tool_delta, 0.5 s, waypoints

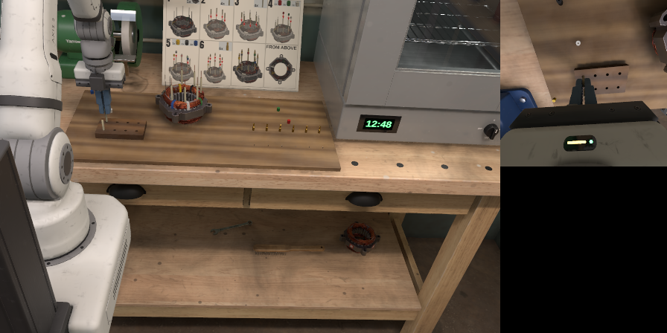R -320 695 1058, 0 100 0, 100 0 3, 4. Base. Camera 767, 5 63 78, 100 -7 0

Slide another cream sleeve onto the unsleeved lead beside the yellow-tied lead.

R562593400500500500496
